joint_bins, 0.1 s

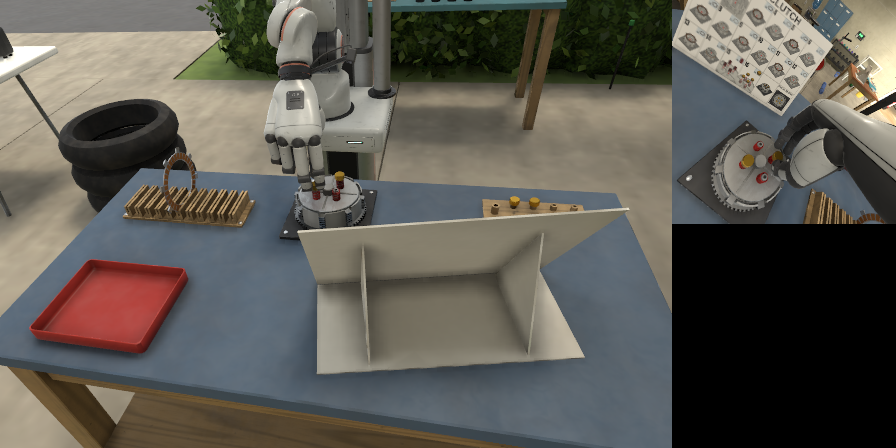R joints -6 -6 130 2 24 -16, 547 85 117, -1 1 -100, 99 17 -1, 19, tips 22 47 176, 34 87 178, 9 87 177, -14 57 94, -30 55 84. Torso joints 475. Base. Camera 1304 316 636, -75 -19 -64, -19 98 -7

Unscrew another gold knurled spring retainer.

124 128 129 99 129 167 36 128 128 128 128 128 128 128 128 128 128 128 128 128 128 128 128 128 128 128
